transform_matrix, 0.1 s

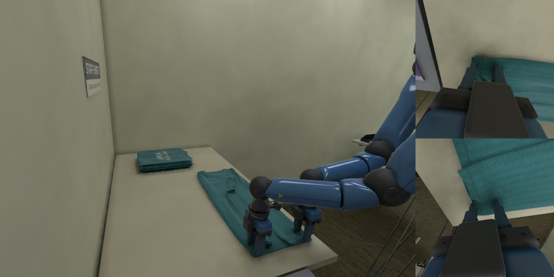R 412 124 19, 0 -1 -100, 75 -66 0, 38. L 550 276 19, 0 0 -100, 74 -67 0, 38. Base. Camera 416 899 571, 45 -85 -27, -88 -47 3
right matrix: 0.664 0.748 0.002 0.412 0.748 -0.664 -0.005 0.124 -0.003 0.005 -1.000 0.019; gripper: 0.038
left matrix: 0.669 0.743 0.003 0.550 0.743 -0.669 0.000 0.276 0.002 0.002 -1.000 0.019; gripper: 0.038
base: 0.000 0.000 0.000

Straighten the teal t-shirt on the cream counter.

right matrix: 0.665 0.747 0.001 0.410 0.747 -0.665 -0.005 0.127 -0.003 0.004 -1.000 0.020; gripper: 0.042
left matrix: 0.669 0.743 0.001 0.547 0.743 -0.669 0.002 0.279 0.002 0.000 -1.000 0.018; gripper: 0.042
